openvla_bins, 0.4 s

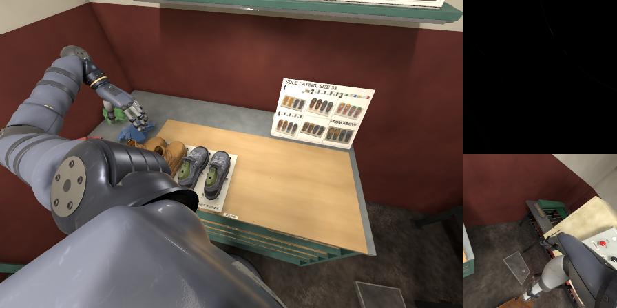R 562 250 160, 0 60 80, 94 -28 20, 96, tips 15 -12 123, 21 106 124, 4 106 125, -13 107 122, -28 104 102. L -383 -109 626, -8 72 69, -96 -23 13, 96, tips 15 11 123, 21 -105 125, 4 -105 125, -13 -106 122, -28 -102 104. Base. Head 45 53. Camera 727, 0 -60 -80

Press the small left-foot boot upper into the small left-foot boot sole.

128 128 128 128 128 128 255 128 128 128 128 128 128 128 128 128 128 128 128 128 128 128 128 127 125 128 128 128 255 128 128 128 128 128 128 128 128 128 128 128 128 128 128 128 128 128 128 128 128
